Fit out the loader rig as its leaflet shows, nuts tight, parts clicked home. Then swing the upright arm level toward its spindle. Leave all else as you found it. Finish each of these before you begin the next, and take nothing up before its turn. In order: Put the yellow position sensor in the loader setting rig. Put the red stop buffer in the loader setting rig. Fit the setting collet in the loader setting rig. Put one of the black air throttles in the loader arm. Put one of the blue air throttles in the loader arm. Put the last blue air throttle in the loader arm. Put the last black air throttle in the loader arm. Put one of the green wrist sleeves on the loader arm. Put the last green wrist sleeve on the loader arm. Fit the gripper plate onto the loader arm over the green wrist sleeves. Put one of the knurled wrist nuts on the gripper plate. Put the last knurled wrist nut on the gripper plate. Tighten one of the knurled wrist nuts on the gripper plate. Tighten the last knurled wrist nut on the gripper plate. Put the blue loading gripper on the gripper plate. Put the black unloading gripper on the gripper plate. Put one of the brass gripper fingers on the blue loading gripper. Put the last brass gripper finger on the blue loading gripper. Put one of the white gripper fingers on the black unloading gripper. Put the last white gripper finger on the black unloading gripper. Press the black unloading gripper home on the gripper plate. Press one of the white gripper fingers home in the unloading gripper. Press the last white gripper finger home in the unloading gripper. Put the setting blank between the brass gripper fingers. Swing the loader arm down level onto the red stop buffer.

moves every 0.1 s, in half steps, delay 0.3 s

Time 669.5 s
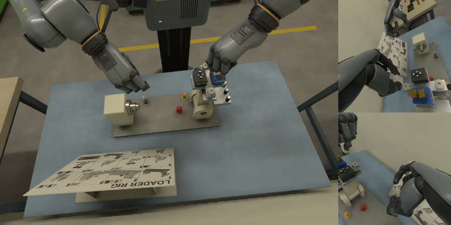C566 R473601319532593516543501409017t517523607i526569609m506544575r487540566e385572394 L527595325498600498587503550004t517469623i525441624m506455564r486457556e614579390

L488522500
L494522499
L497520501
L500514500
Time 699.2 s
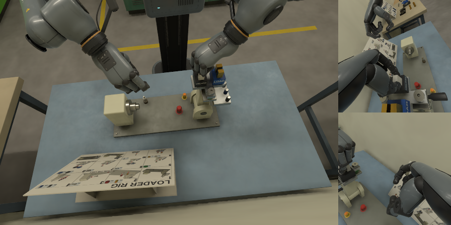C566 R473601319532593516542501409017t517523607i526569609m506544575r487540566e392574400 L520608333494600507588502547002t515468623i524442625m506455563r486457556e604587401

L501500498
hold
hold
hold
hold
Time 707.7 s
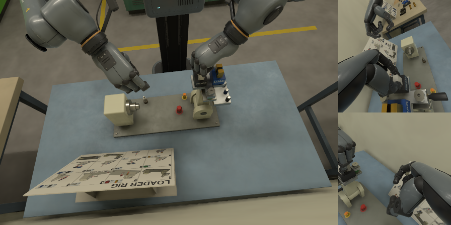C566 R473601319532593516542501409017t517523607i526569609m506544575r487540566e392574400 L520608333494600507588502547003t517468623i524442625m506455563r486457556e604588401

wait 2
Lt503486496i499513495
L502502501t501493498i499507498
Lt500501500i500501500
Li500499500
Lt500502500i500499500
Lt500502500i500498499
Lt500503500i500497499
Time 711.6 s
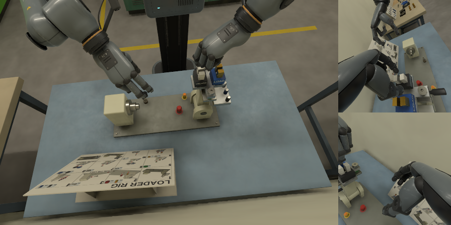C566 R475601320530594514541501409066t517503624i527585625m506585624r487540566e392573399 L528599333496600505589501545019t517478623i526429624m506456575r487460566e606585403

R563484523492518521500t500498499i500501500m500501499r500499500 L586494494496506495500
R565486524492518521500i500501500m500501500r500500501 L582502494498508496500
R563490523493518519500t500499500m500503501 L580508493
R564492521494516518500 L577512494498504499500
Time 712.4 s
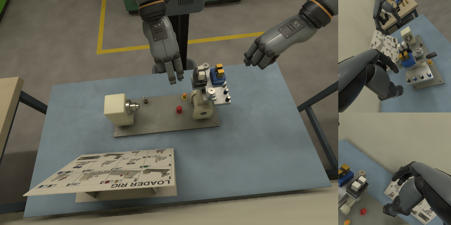C566 R501596328506600502517501401063t517507624i527586625m506586625r487540567e413558390 L564599330501600499593500537019t517478623i526429624m506456575r487460566e614585413

R556514511499506506500 L517504498
R545516510500504504500
R530518508501504503500 L500500500
R516520505499502502500
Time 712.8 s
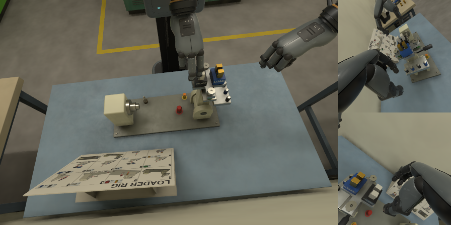C566 R514599331499600501511501401062t517507624i527586625m506587625r487540567e426554385 L572601329501600500593499536019t517478623i526429624m506456575r487460566e615586415

R506518501
R503512499
R502506501
hold
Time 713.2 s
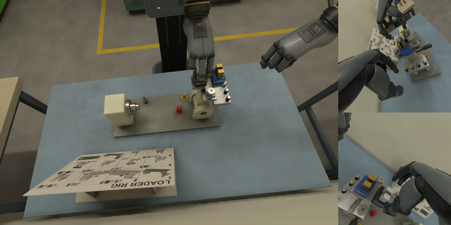C566 R519603332498600501509501400062t517507624i527586625m506587625r487540567e431554384 L572601329501600500593499536019t517478623i526429624m506456575r487460566e615586415

hold
R500500500
R500504500
R500510500
R500516500
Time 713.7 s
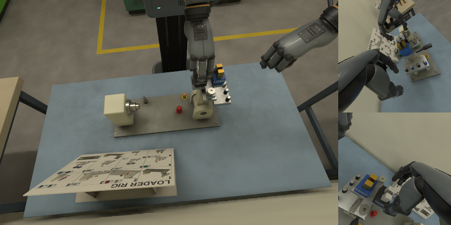C566 R519604332498600501509501400062t517507624i527586625m506587625r487540567e431555384 L572601329501600500593499536019t517478623i526429624m506456575r487460566e615586415

R500520500
R500522500
R500522500
R500518500
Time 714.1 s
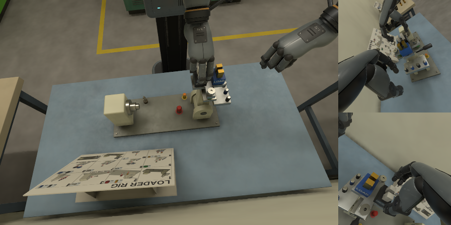C566 R519606332498600501509501400062t517507624i527586625m506587625r487540567e431555383 L572601329501600500593499536019t517478623i526429624m506456575r487460566e615586415

R500514500
R500514500
R500514500
R500512500
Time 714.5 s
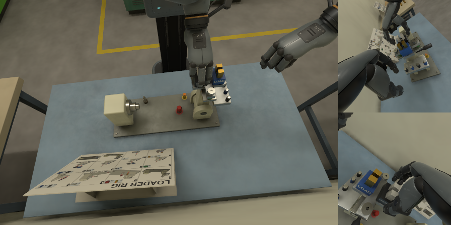C566 R519611332498600501509501400062t517507624i527586625m506587625r487540567e431557382 L572601329501600500593499536019t517478623i526429624m506456575r487460566e615586415

R500512500
R499510502
R499506502
R498502499
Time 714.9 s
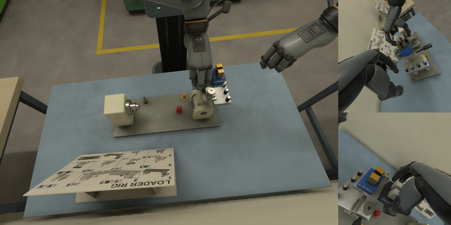C566 R519614332498600501509501400062t517507624i527586625m506587625r487540567e431558382 L572601329501600500593499536019t517478623i526429624m506456575r487460566e615586415

hold
R500500500
hold
Rt500503500i500497500m500497500
Rt500505500i500495500m500495500
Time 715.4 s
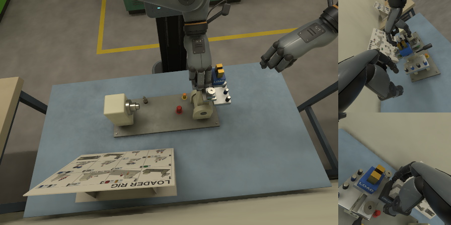C566 R519615332498600501509501400062t517507624i527586625m506586625r487540567e431558382 L572601329501600500593499536019t517478623i526429624m506456575r487460566e615586415

Rt500505500i500495500m500495500
Rt500505500i500495500m500495500
Rt500504500i500495500m500494500
Rt500504500i500495500m500494500
Rt500504500i500495500m500494500
Rt500499500i500499500m500499499
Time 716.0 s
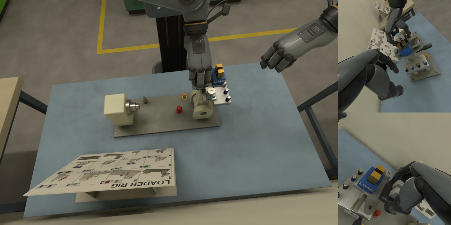C566 R519615332498600501509501400052t517513624i527581625m506581625r487540567e431558382 L572601329501600500593499536019t517478623i526429624m506456575r487460566e615586415

Rt500506500i500497500m500496499r500500499
Rt501514498i500494499m500493498r500500497
Rt501519497i499492499m500491498
Ri499492499r500500497
Rt501519496i499490498m500489497r500500497
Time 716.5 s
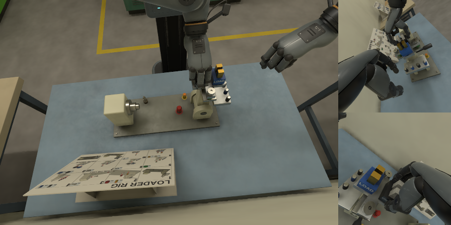C566 R519615332498600501509501400045t517515624i526576625m506576625r487540567e431558382 L572601329501600500593499536019t517478623i526429624m506456575r487460566e615586415

Rr500500497
Rr500500497
hold
Rr500500497
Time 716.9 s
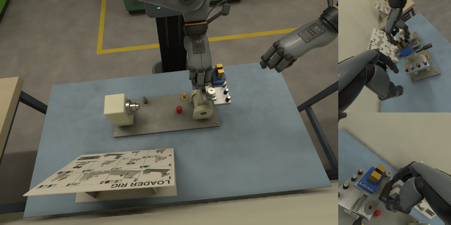C566 R519615332498600501509501400043t517517623i526576624m506576625r487540562e431558382 L572601329501600500593499536019t517478623i526429624m506456575r487460566e615586415

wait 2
Rt502519497r500501498
hold
R499498502
Rr500502499
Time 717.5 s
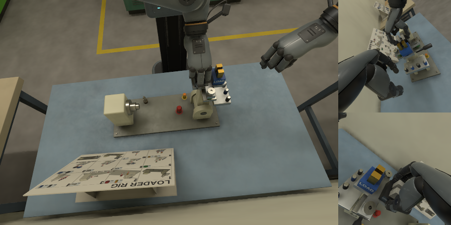C566 R519615332498600501509501400043t517517623i526576624m506576625r487541557e431558382 L572601329501600500593499536019t517478623i526429624m506456575r487460566e615586415

hold
hold
R499496502
hold
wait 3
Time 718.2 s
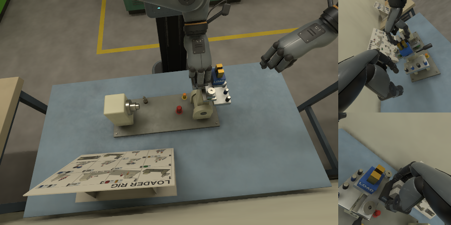C566 R519615332498600501509501400043t517517623i526576624m506576625r486543556e431558382 L572601329501600500593499536019t517478623i526429624m506456575r487460566e615586415

hold
hold
R499496502
hold
hold
R499496502
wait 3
R499496502
hold
hold
R499496502
hold
hold
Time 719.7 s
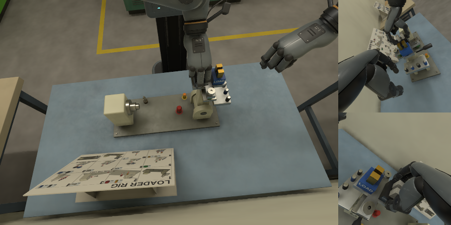C566 R519614332498600501509501400043t517517624i526576624m506576625r486543556e431558382 L572601329501600500593499536019t517478623i526429624m506456575r487460566e615586415

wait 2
R500496500
R500494500
R499492502
R499492502
R500492500
R500494500
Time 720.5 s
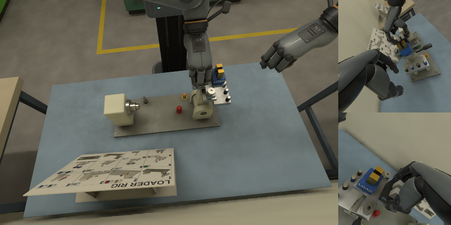C566 R519613332498600501509501400043t517516624i526576624m506576625r486543556e431558382 L572601329501600500593499536019t517478623i526429624m506456575r487460566e615586415

R502494501
R500494500
hold
hold
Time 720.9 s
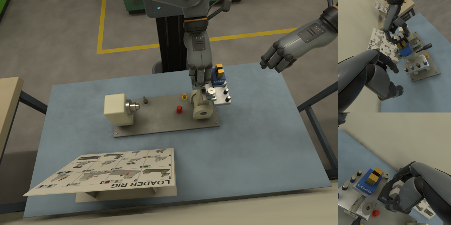C566 R519612332498600501509501400043t517516624i526576624m506576625r486543556e431557382 L572601329501600500593499536019t517478623i526429624m506456575r487460566e615586415

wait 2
Rt502523495i499488498m500488497
Rt502524495
R500500500
R500502500
R499504502
R501506503
R499504502
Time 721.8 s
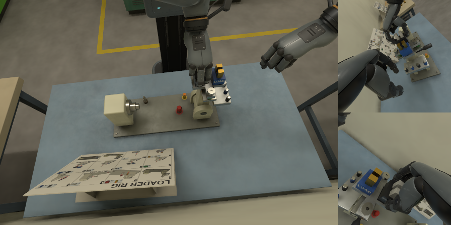C566 R519612332498600501509501400042t517517624i526575624m506575625r486543556e431557382 L572601329501600500593499536019t517478623i526429624m506456575r487460566e615586415

R499504502
R500502500
R500502500t502523495i499488498m500488497
R499504502
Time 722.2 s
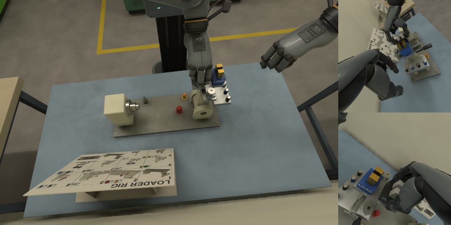C566 R519613332498600501509501400042t517517624i526575624m506575625r486543556e431558382 L572601329501600500593499536019t517478623i526429624m506456575r487460566e615586415

R499504502
R500502500t502523495i499488498m500488497
R500504500
R499504502
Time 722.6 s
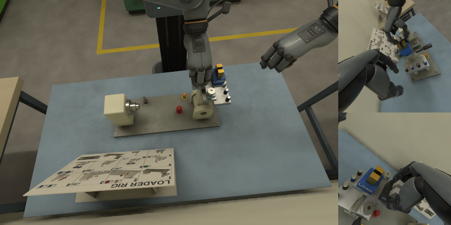C566 R519614332498600501509501400037t517520623i526573624m506573624r486543556e431558382 L572601329501600500593499536019t517478623i526429624m506456575r487460566e615586415

R499504502e501494503
R500506500
R500506500
R500508500
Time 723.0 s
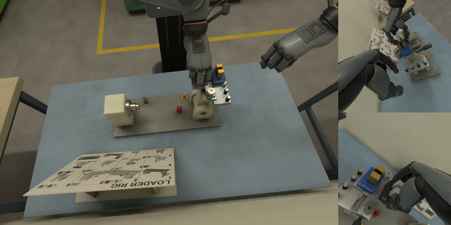C566 R519615332498600500509501400037t517520623i526573625m506573625r486543556e431558382 L572601329501600500593499536019t517478623i526429624m506456575r487460566e615586415

R500510500 L501500498
R500510500
hold
R500512500
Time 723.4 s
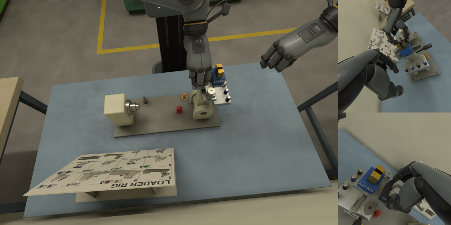C566 R519615332498600500509500400037t517520623i526573625m506573625r486543556e431557382 L572601329501600500593499536019t517478623i526429624m506456575r487460566e615586415

hold
R501500498500500500500
R500500500
hold
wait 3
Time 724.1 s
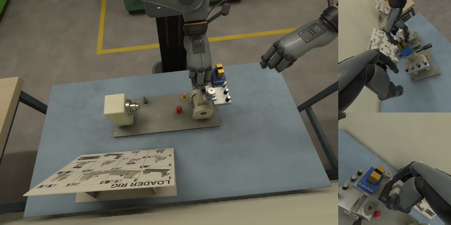C566 R519615332498600500509500400037t517519624i526573625m506573625r486543556e431557382 L572601329501600500593499536019t517478623i526429624m506456575r487460566e615586415

R500500500502500501500
hold
hold
hold
hold
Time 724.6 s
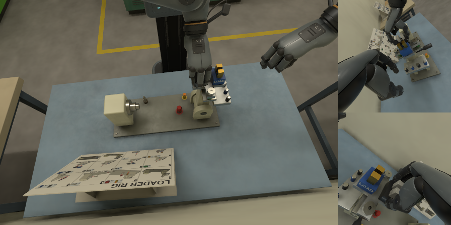C566 R519615332498600500509501400037t517519624i526573625m506573625r486543556e432557382 L572601329501600500593499536019t517478623i526429624m506456575r487460566e615586415

hold
hold
R499498502
hold
hold
hold
R500496500
hold
hold
hold
R499496502
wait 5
Rt501512498i500494499m500494499
Rt501500500i500499500m500499500
Rt500499500i500501500m500501500
Rt500499500i500502500m500502500
Rt500499500i500502500m500502500
Rt500498500i500502500m500502500
